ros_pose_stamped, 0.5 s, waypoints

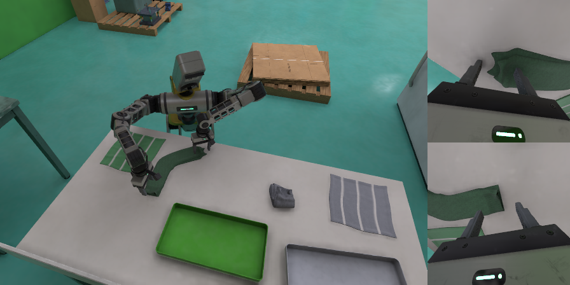R 568 -191 880, -4 1 -100, 95 -31 -5, 70. L 322 67 816, 2 -8 -100, 27 -96 8, 70. Base. Camera 1194 55 1822, -67 6 -74, 9 100 0
right_pose: {position: {x: 0.5683, y: -0.1909, z: 0.8800}, orientation: {x: -0.811, y: -0.585, z: 0.013, w: 0.019}}
right_gripper: {position: 0.0704}
left_pose: {position: {x: 0.3225, y: 0.0666, z: 0.8157}, orientation: {x: 0.990, y: 0.137, z: 0.006, w: 0.041}}
left_gripper: {position: 0.0702}
base: {forward: 0.0000, left: 0.0000, turn_left: 0.000}

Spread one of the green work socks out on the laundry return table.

right_pose: {position: {x: 0.5749, y: -0.1949, z: 0.8922}, orientation: {x: -0.810, y: -0.585, z: 0.023, w: 0.032}}
left_pose: {position: {x: 0.3267, y: 0.0513, z: 0.8111}, orientation: {x: 0.990, y: 0.137, z: 0.006, w: 0.038}}
left_gripper: {position: 0.0172}
base: {forward: 0.0000, left: -0.0001, turn_left: 0.000}
